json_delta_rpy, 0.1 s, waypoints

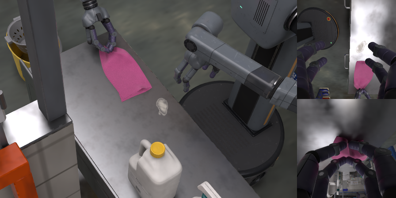R 548 -344 873, 0 64 -77, -100 2 1, 2, tips 22 -7 172, 22 14 173, -22 5 176, -22 -7 176. L 425 60 1040, 0 0 -100, 100 -1 0, 99, tips 22 59 176, 22 -59 176, -22 -59 176, -22 59 176. Camera 1271 787 2453, -37 -43 -82, -82 57 7

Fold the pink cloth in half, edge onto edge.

{"right": {"position": {"x": 0.4, "y": 1.1, "z": -2.0}, "rotation": {"roll": 0.1, "pitch": 0.0, "yaw": 0.5}, "grip": 0.00, "thumb": {"thumb_x": -0.1, "thumb_y": 15.8, "thumb_z": -9.0}, "index": {"index_x": 0.0, "index_y": -25.1, "index_z": -12.5}, "middle": {"middle_x": 0.0, "middle_y": -36.9, "middle_z": -23.4}, "ring": {"ring_x": 0.0, "ring_y": 37.3, "ring_z": -22.9}}, "left": {"position": {"x": 0.0, "y": -0.3, "z": -0.2}, "thumb": {"thumb_x": 0.0, "thumb_y": -0.3, "thumb_z": 0.0}, "index": {"index_x": 0.0, "index_y": -0.1, "index_z": 0.0}, "middle": {"middle_x": 0.0, "middle_y": 0.7, "middle_z": 0.0}, "ring": {"ring_x": 0.0, "ring_y": -0.4, "ring_z": 0.0}}}
